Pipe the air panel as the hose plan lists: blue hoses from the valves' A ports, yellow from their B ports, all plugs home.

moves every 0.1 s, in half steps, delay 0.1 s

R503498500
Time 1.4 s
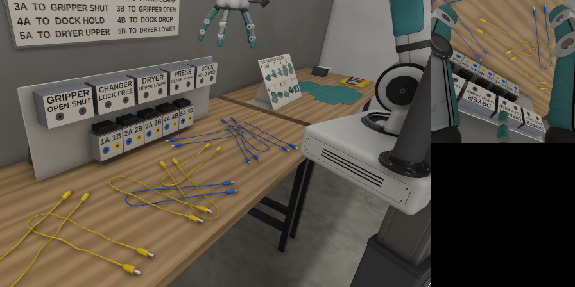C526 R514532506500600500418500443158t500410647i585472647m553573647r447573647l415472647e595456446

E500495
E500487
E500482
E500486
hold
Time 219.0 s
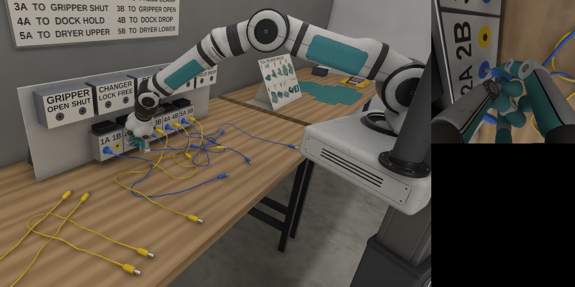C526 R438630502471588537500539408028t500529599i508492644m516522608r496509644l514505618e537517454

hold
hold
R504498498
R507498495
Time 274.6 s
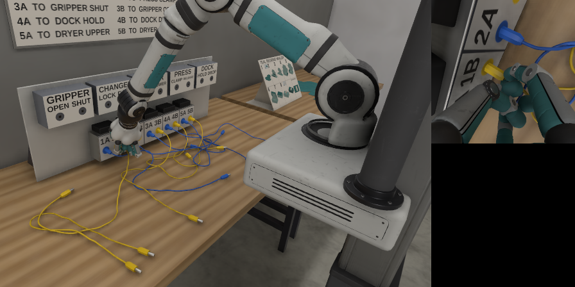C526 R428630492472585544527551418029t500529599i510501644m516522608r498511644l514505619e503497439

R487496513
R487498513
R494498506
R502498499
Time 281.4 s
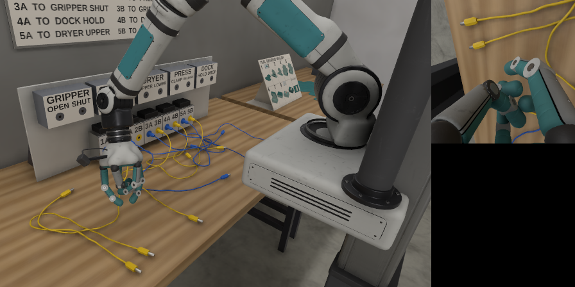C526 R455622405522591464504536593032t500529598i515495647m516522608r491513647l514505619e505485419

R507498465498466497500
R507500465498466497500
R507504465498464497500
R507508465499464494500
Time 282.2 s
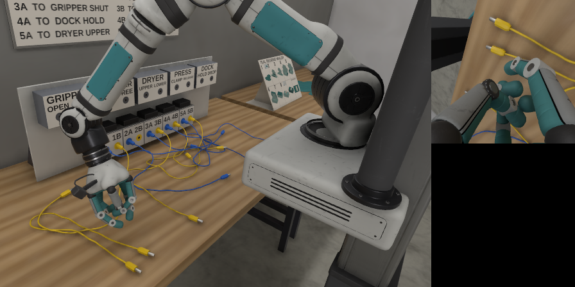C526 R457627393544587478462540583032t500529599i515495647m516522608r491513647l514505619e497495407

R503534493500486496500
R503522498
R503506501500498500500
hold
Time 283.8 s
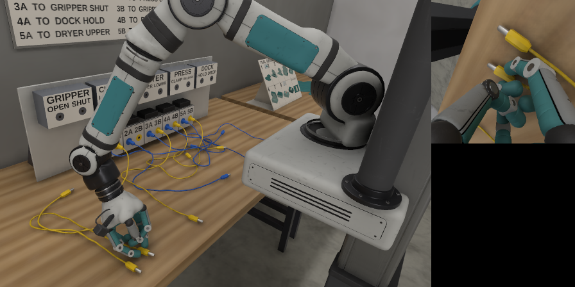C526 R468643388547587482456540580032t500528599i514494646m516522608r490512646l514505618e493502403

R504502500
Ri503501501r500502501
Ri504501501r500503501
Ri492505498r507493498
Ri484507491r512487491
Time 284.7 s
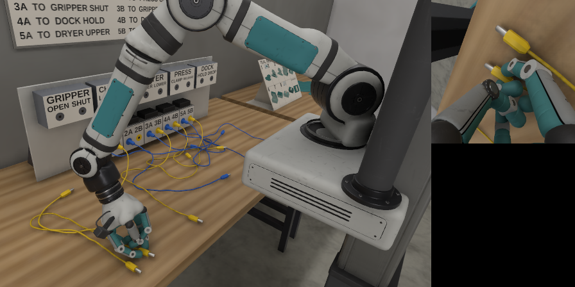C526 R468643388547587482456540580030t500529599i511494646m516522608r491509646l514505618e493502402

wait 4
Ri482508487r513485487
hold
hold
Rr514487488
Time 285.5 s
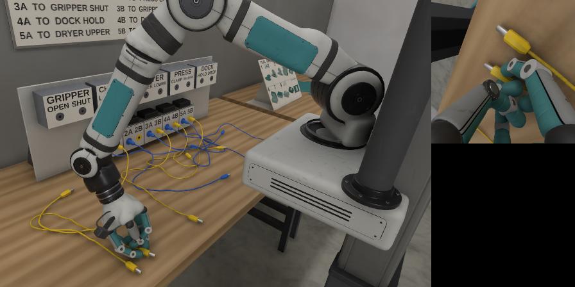C526 R468643388547587482456540580029t500529599i510493645m516522608r490507645l514505618e493502402

hold
Ri484510488
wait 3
R503496501
R503494501
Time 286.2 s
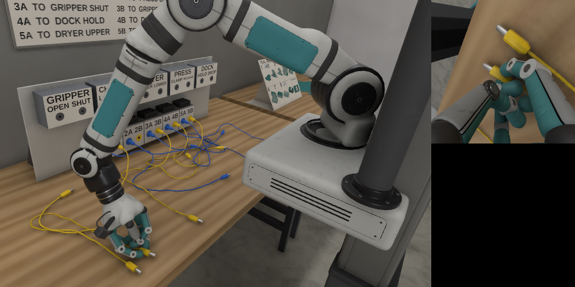C526 R468643388547587482456540580030t500529599i510493645m516522608r490507645l514505619e493502402

R503492501
R503488501
R503466501
R502442503500504500500
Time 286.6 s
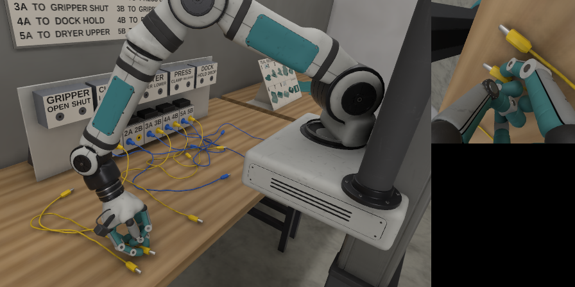C526 R468639388547587482456540580029t500528599i510493645m516522608r490507645l514505618e495499403

R502428515499522503500
R501428525499538505500
R502454520500528504500
hold
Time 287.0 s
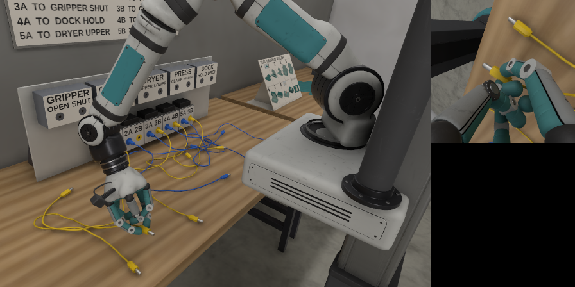C526 R468626392540588473471539587030t500529598i510493645m516522608r490507645l514505619e502487408

R502498499
hold
R501496506500504500500
R499488526500524500500
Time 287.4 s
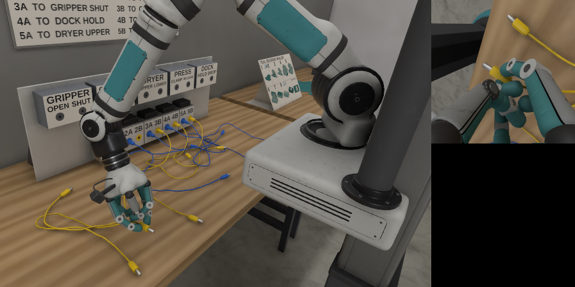C526 R468626392540588473473539588029t500529599i510493645m516522608r490507645l514505618e502487408

R499480549498546501500
R500484570500564500500
R497492581501572497500
R497498584501574497500
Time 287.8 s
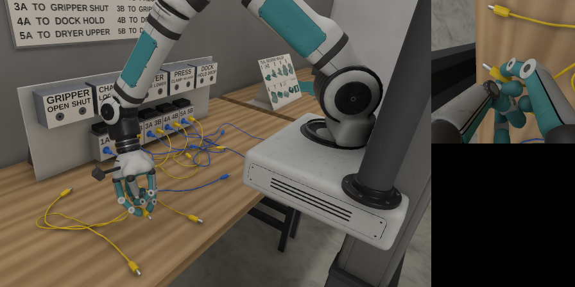C526 R466623408522587457521539590030t500529598i510493645m516522608r490507645l514505619e506483421

R496498582500574496500
R497498581500574496500
R496500579500576496500
R498498578499576494500
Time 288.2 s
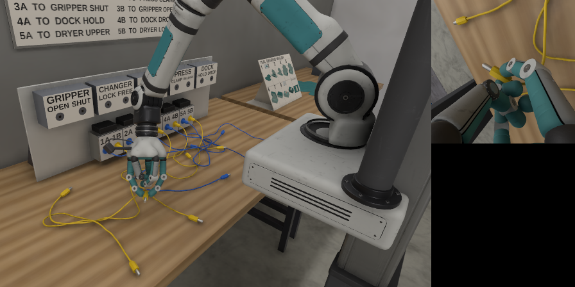C526 R464624423501587450563538568029t500529599i510493645m516522608r490507645l514505618e512482434

R498498578499574494500
R498498578498574492500
R496498579496574493500
R497498581496574493500
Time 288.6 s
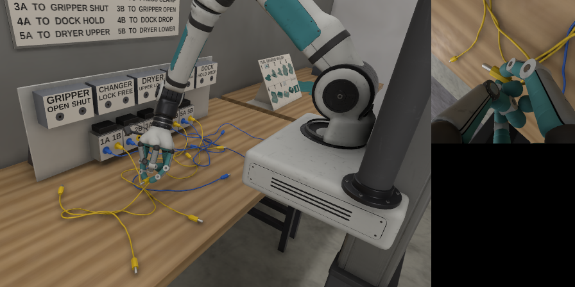C526 R462623443475586455593534514030t500529598i510493645m516522608r490507645l514505619e518480443

R497498581496574493500
R496498582494574494500
R495498585492574495500
R494500590493574497500
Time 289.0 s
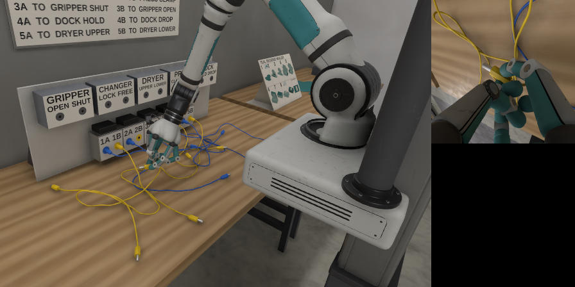C526 R460623462458585470587529459029t500529599i510493645m516522608r490507645l514505619e523480449

R494500595493574497500
R494498599492574498500
R492498603491572501500
R490498607492568502500
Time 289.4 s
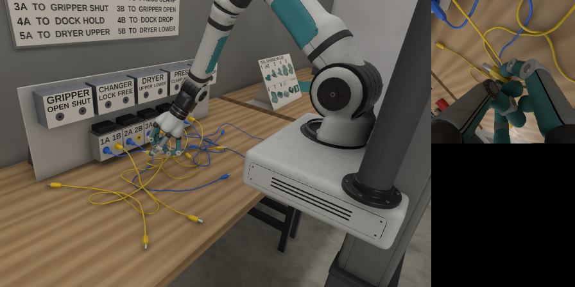C526 R457624485448585491551523417030t500529598i510493645m516522608r490507645l514505619e526482455

R487502606493562504500
R477512601494554506500
R467520588497544507500
R463524562499526505500
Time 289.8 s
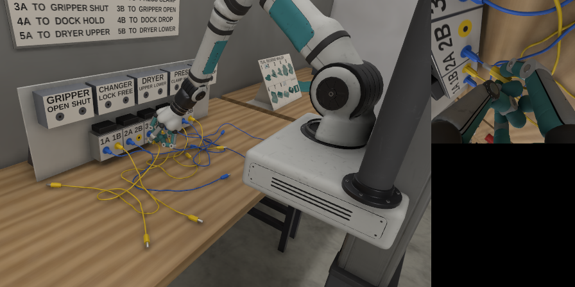C526 R452626505444583506519520404030t500529599i510493645m516522608r490507645l514505619e525489461

R467522538501508502500
R480512517
hold
hold
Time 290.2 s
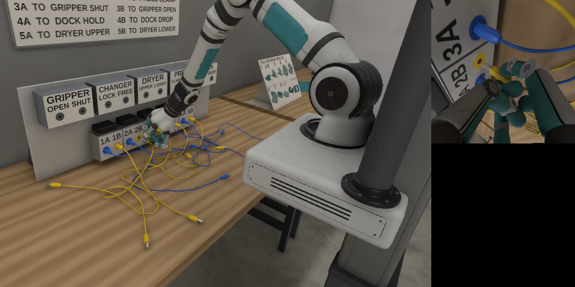C526 R447630510444582508515520403029t500528599i510493645m516522608r490507645l514505618e522494463

hold
hold
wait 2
R502500499
hold
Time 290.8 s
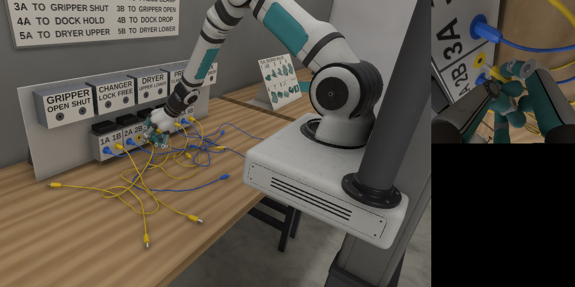C526 R447630510444582509515520403030t500529599i510493645m516522608r490507645l514505619e522494463

R500498500
hold
hold
R500498500499496498500
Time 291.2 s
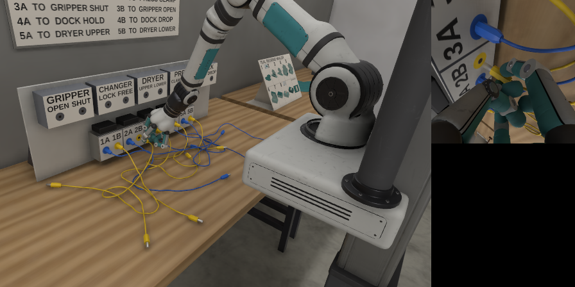C526 R447630510444582509515520403030t500529599i510493645m516522608r490507645l514505619e522494463

R498500504496494498500
R497500507496492498500
R496500505498492497500
R494498506
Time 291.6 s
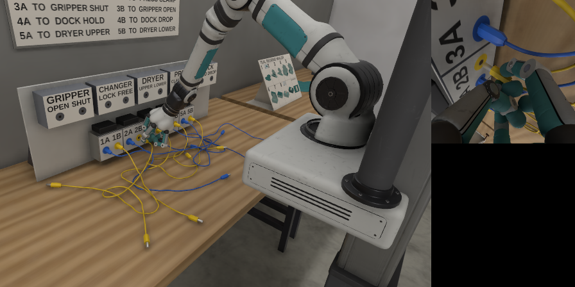C526 R446630511446584504521518404030t500529599i510493645m516522608r490507645l514505619e522496464

R492498507
R496498505
hold
hold
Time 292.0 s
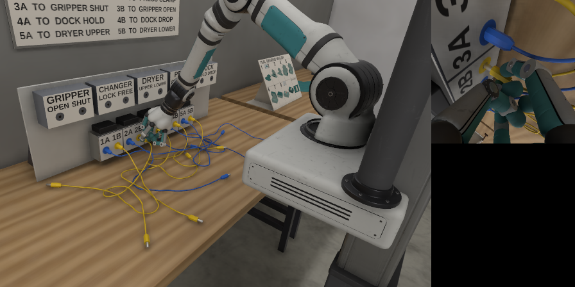C526 R445630512446584504521518404029t500528599i510493645m516522608r490507645l514505618e521497464

R502498499i489507495r510492494
Ri482509487r515486487
hold
hold
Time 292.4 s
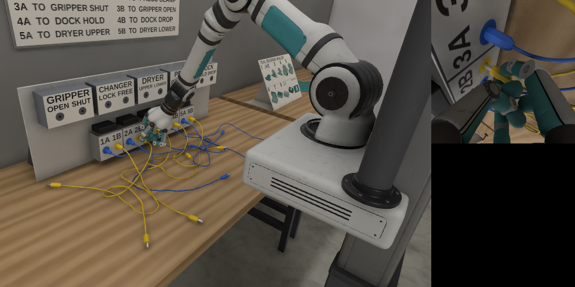C526 R445630512446584504521518404030t500529598i510493645m516522608r490507645l514505619e521497464

Rr515487487
hold
hold
hold
hold
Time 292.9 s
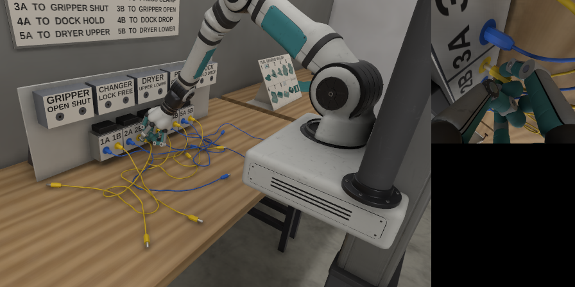C526 R445630512446584504521518404029t500528599i509493645m516522608r490506645l514505618e521497464

R492496507500508500500
R485494514500514500500
R485494514501510502500
R489496509
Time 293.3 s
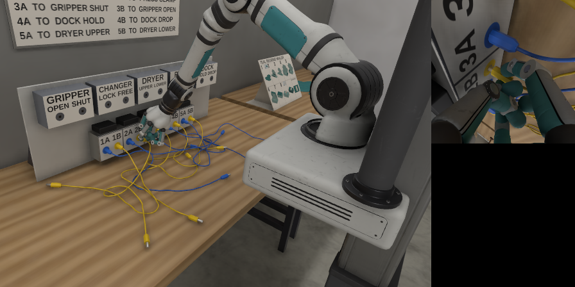C526 R443630514446584507515518403028t500529599i509495644m516522608r493507645l514505619e520497464

hold
R497500502
R502502499
R504504495
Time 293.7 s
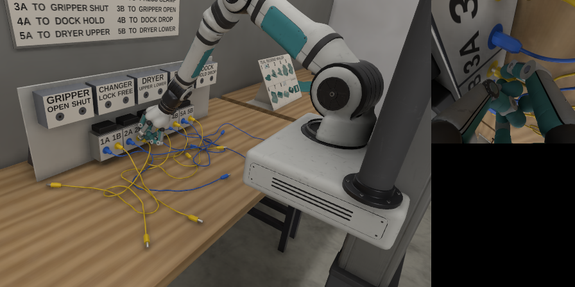C526 R443630514446584507515518403028t500529599i509495644m516522608r493507644l514505618e520497464

hold
R503502498
hold
hold
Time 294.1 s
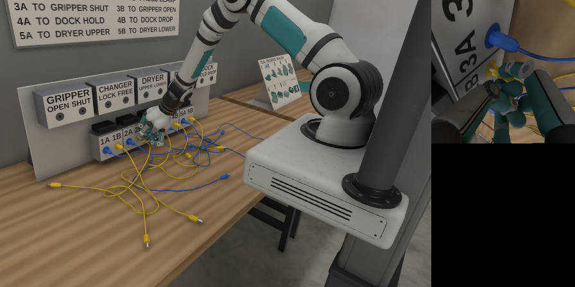C526 R443630513446584507515518403028t500529598i507493644m516522608r491505644l514505619e520497464

R502500499i500501497r501501497
Ri509497500r494508500
Ri510497500
Ri510497500r494508500
Ri509499501r496508501
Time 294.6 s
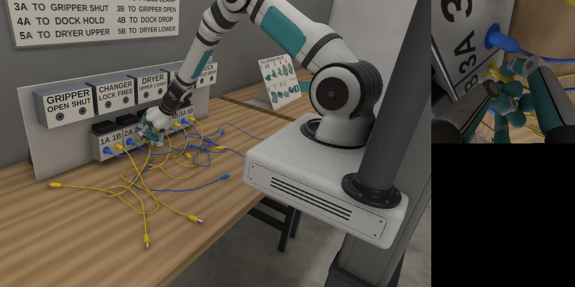C526 R443630514446584507515518403033t500529599i514491643m516522608r487512643l514505618e520497464

Ri505501502r500505502
Ri503503504r502502503
Ri501503503
Rr502499501
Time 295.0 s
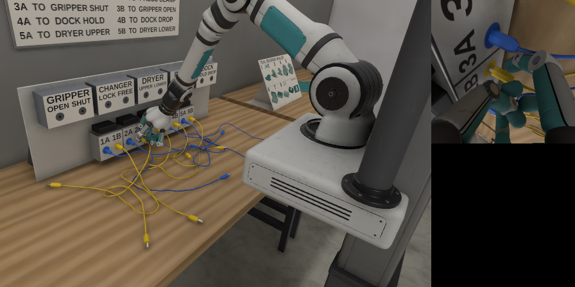C526 R443630513446584507515518403036t500529598i519492645m516522608r486517646l514505619e520497464

hold
Ri500501501
hold
R503498498
R509500492501500502500
R518502487502500503500
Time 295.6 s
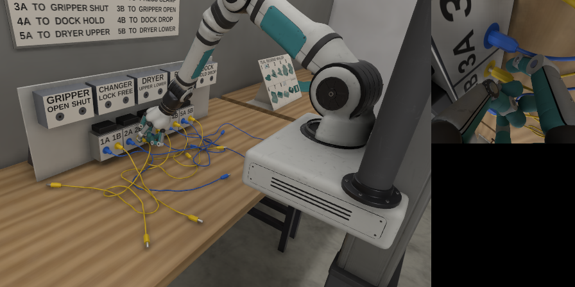C526 R443630513446584507515518403035t500528599i519493647m516522608r487517646l514505618e520496464

R521502485502500503500
R518500487502500503500
R511500491
hold
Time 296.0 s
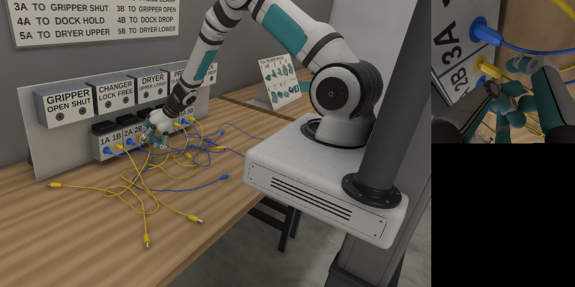C526 R447631510444582509514520403035t500529598i519494647m516522608r487517646l514505619e521495463

hold
hold
Ri487504496r507491498
Ri486505495r508490497
Ri486505495r508489496
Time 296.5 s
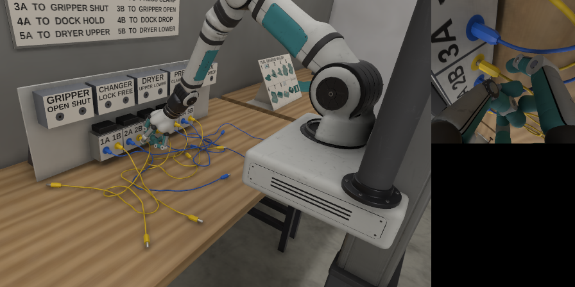C526 R447631510444582509514520403032t500528599i514495646m516522608r490513646l514505618e521495463

Ri487504494r509488494
Ri490503495r508490494
hold
hold
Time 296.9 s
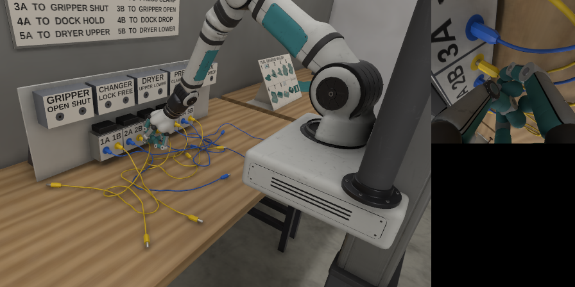C526 R447631510444582509514520403027t500529598i506497644m516522608r495506644l514505619e521495463

hold
hold
R494498506
R488498512
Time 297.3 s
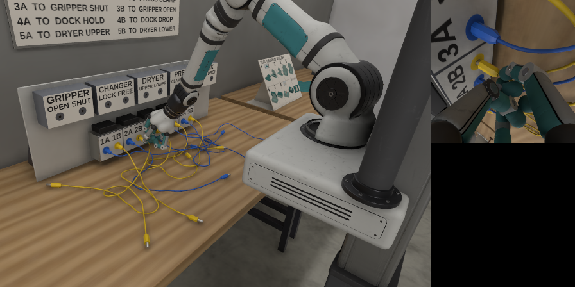C526 R447631510444582509514520403026t500529599i506497644m516522608r495505644l514505618e521495463

R486496515
R483494518i489503493
R480494517i481502487r505485490
R477494516r504480488
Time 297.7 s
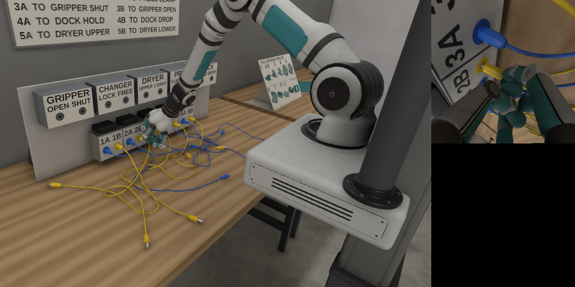C526 R445631512444583508515519403028t500529598i510503644m516522608r500511644l514505619e521497464

R478492518
R481492519
R481496519
hold
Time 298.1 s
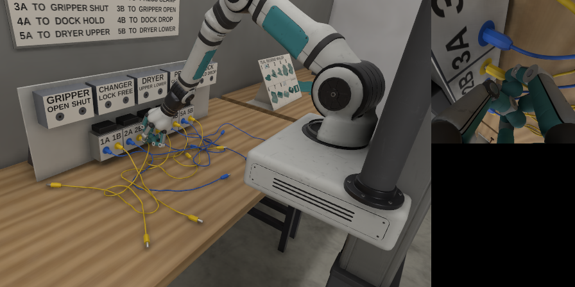C526 R444630513444583508515519403028t500529599i509503644m516522608r500510644l514505619e520497464

R487498513
R487498510
R493498504
R502500499
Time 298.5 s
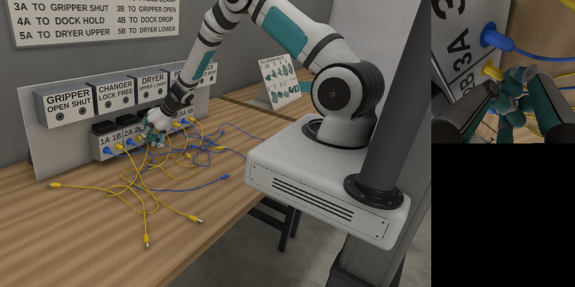C526 R444631513444583508515519403027t500529598i508502643m516522608r500509643l514505619e520497464

R507500496
R507498496
R503498498
R503496501
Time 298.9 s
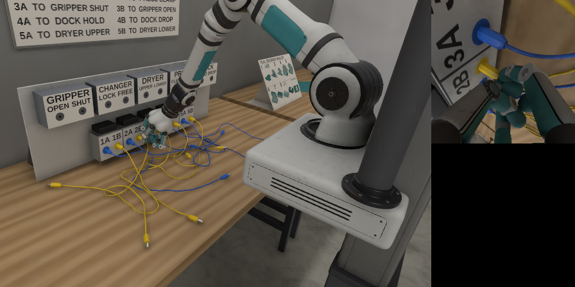C526 R445632511444582508515520403025t500529599i504496643m516522608r495503643l514505619e521496464

hold
hold
hold
Ri512499504r495511504
hold
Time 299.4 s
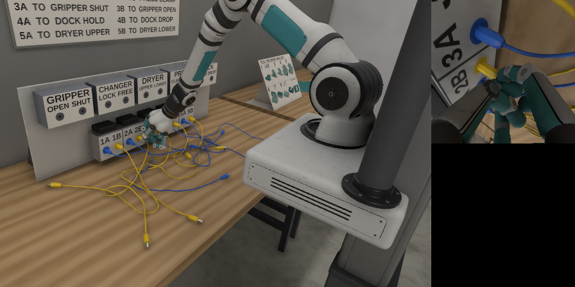C526 R446631511444582508515520403025t500529598i505496643m516522608r495503643l514505619e521496464

hold
hold
R501500497
hold
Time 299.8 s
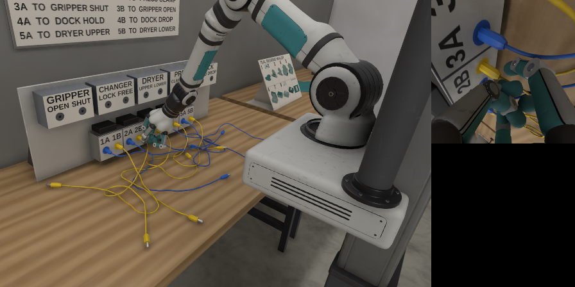C526 R446631512444582509514520403029t500529599i516495647m516522608r493509644l514505618e521496464

hold
hold
hold
hold
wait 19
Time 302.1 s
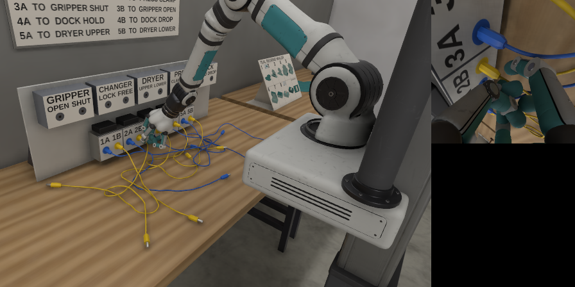C526 R446631512444582509514520403029t500529599i516495647m516522608r493509644l514505619e521496464

hold
hold
hold
hold
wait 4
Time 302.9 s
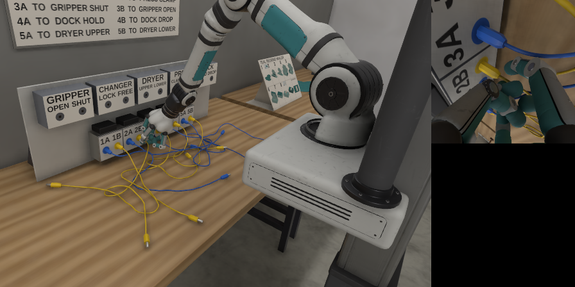C526 R445631511444582509514520403032t500529598i516495647m516522608r490513646l514505619e521496464

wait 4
R504498500
hold
hold
hold
R518482487
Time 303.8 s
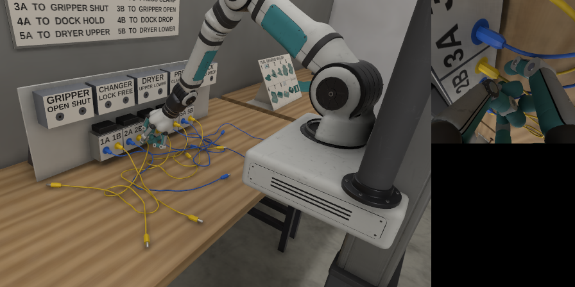C526 R446631511444582509514520403032t500529599i516495647m516522608r490513646l514505619e521496464

R537468473502496499500
R553464464509480495500
R559468462515464491500
R554476465520450490500
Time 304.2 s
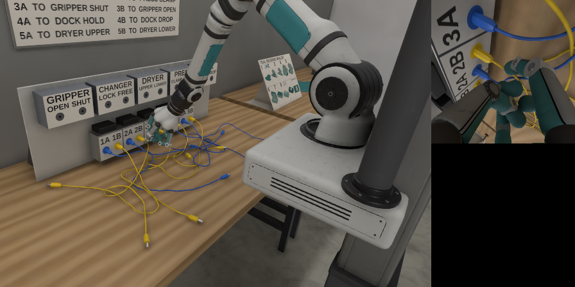C526 R454625505445583507525524406032t500529599i516495647m516522608r490513646l514505619e527486460

R545486470523442488500
R541492475524438486500
R540494478522436487500
R540496478523436488500
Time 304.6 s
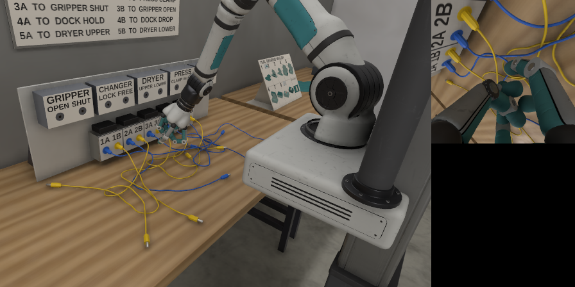C526 R464622499452588499564535432032t500528599i516495647m516522608r490513646l514505618e531481458

R537496480522436489500
R533498480521436488500
R533498480521438488500
R533498480519436489500
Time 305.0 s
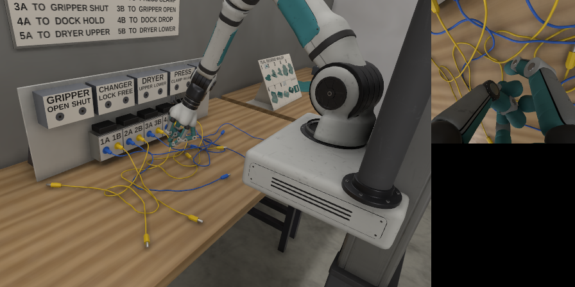C526 R472622495462592493590536477032t500529598i516495647m516522608r490513646l514505619e532478456

R531498481517436490500
R530498484517436490500
R528498485517436490500
R527498483514436489500
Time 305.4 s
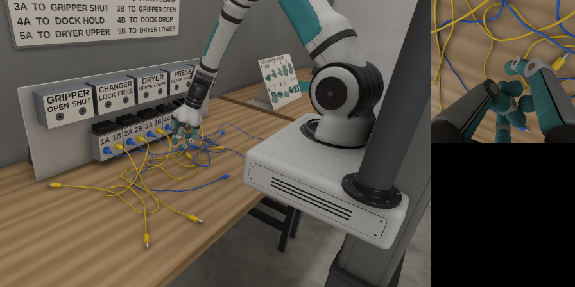C526 R480622491475596490590527534032t500529599i516495647m516522608r490513646l514505618e533477454

R529498482513434487500
R529498482513434487500
R527498483512436488500
R526498485511436487500
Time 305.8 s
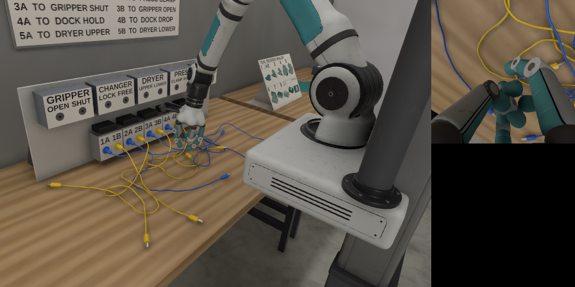C526 R485622487487599491568516572032t500529598i516495647m516522608r490513646l514505619e532475452

R526498485511434487500
R527498483508434486500
R527498483507436484500
R527498483507436484500
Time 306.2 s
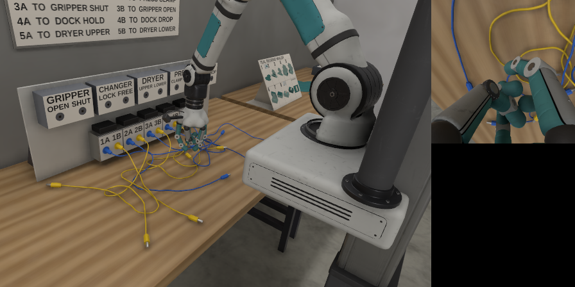C526 R491622484501600495525505597032t500529599i516495647m516522608r490513646l514505619e530474448

R527498483505434485500
R527500483504434484500
R527500483503436482500
R528498481502436480500
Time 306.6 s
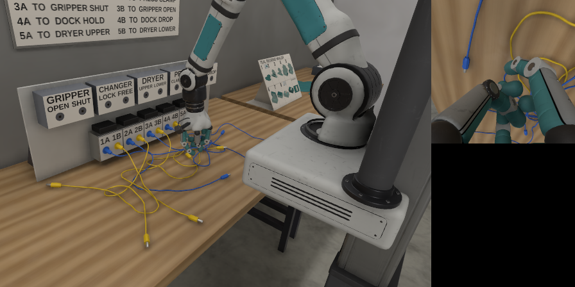C526 R497622481514599503475501597032t500529598i516495647m516522608r490513646l514505619e529473445

R531498481500436481500
R531500481499436479500
R533500480498436478500
R533502480498436478500
